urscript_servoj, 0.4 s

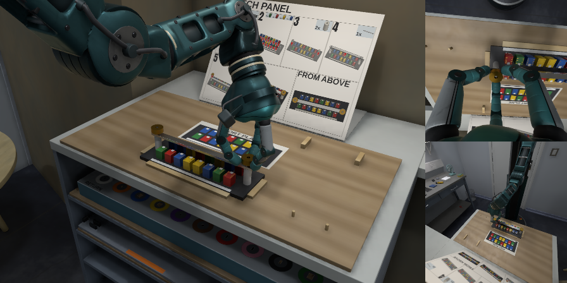R joints 32 32 60 -39 -106 -74, 426 -291 76, -1 0 -100, 80 59 -1, 26, tips 0 -21 152, 17 10 153, -19 11 152. Torso joints 827. Base. Camera -178 -289 464, 86 9 -51, 10 -99 0
servoj([0.5517, 0.5622, 1.0440, -0.6726, -1.8432, -1.2969])
rq_move(211)
set_thumb([0.000, -0.021, 0.152])
set_index([0.017, 0.010, 0.153])
set_middle([-0.019, 0.011, 0.152])
set_torso([0.827])
set_base([0.000, 0.000, 0.0000])

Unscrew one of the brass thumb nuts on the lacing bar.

servoj([0.5452, 0.4062, 1.3103, -0.6819, -1.5429, -1.8384])
rq_move(246)
set_thumb([0.000, -0.006, 0.144])
set_index([-0.004, -0.002, 0.140])
set_middle([0.000, 0.000, 0.141])
set_base([0.000, 0.000, -0.0003])
